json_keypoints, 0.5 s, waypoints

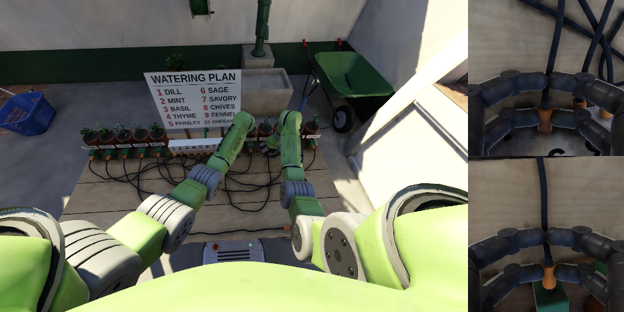R 542 -212 45, -4 21 -98, 3 98 21, 0, tips 19 -7 131, 18 7 132, -18 14 130, -18 -9 131. L 552 3 41, -5 31 -95, 1 95 31, 0, tips 18 8 131, 18 -7 131, -18 -12 129, -18 11 129. Base. Camera 99 -6 764, 53 -3 -85, -6 -100 0
{"right": {"points": [547.3, -237.8, 162.3, 541.7, -222.1, 43.1, 542.3, -202.5, 47.3], "thumb": [18.7, -7.4, 131.3], "index": [18.4, 7.0, 131.9], "middle": [-18.4, 13.5, 130.3], "ring": [-18.4, -8.9, 131.0]}, "left": {"points": [558.4, -33.8, 155.1, 552.1, 12.6, 44.2, 551.9, -6.4, 38.0], "thumb": [18.4, 8.1, 131.4], "index": [18.4, -6.6, 131.0], "middle": [-18.4, -11.7, 128.7], "ring": [-18.4, 10.8, 128.7]}, "base": [0.0, 0.0, 0.000]}

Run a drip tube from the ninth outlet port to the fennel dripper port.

{"right": {"points": [548.7, -237.5, 162.5, 543.4, -221.9, 43.2, 544.0, -202.4, 47.4], "thumb": [18.9, 12.5, 114.2], "index": [18.4, -23.7, 103.8], "middle": [-18.4, -15.0, 108.0], "ring": [-18.4, 21.4, 105.0]}, "left": {"points": [557.3, -32.6, 155.1, 550.7, 13.9, 44.2, 550.4, -5.1, 38.1], "thumb": [18.4, -12.2, 113.8], "index": [18.4, 23.2, 105.0], "middle": [-18.4, 15.7, 107.5], "ring": [-18.4, -16.0, 108.8]}, "base": [0.4, -0.1, 0.000]}
